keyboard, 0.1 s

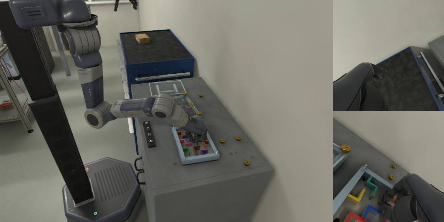R 121 611 623, 12 99 3, 98 -12 14, 3, tips 16 34 124, 16 60 126, 7 43 71, -9 39 64, -22 39 57. L -233 260 1325, 0 100 0, -90 0 -45, 96, tips 15 12 123, 21 -106 124, 4 -106 125, -13 -107 122, -28 -104 102. Base. Camera 643, 0 60 80, 100 0 0

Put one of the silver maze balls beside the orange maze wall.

R> r1 x1 middle 0 0 1 little 0 0 1
